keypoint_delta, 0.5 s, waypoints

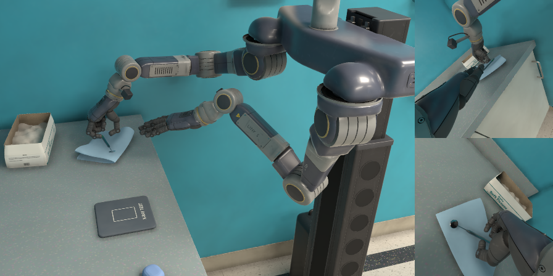R -317 671 1278, 11 99 6, -94 12 -32, 11, tips 18 29 107, 17 65 108, 7 43 74, -10 41 66, -21 39 59. L -93 643 1194, -26 96 12, 94 28 -19, 30, tips 56 -104 74, 26 -144 97, 4 -153 103, -17 -142 101, -39 -121 88. Camera 1584, 1 46 89, 100 -1 0

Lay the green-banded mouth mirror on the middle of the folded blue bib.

R478423587497501485503499497t500501500i499500500m500500500r500500500l500500500 L500500500t500500500i500500500m500500500r499497496l500498497
